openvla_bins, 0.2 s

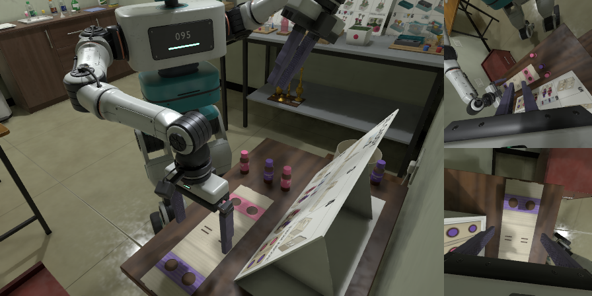R -44 185 651, 5 82 57, -78 -33 53, 128. L 127 -150 653, -43 80 42, 82 16 55, 21. Camera 582, -5 -82 -58

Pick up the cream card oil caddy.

128 128 128 128 128 128 255 129 126 123 139 103 119 41
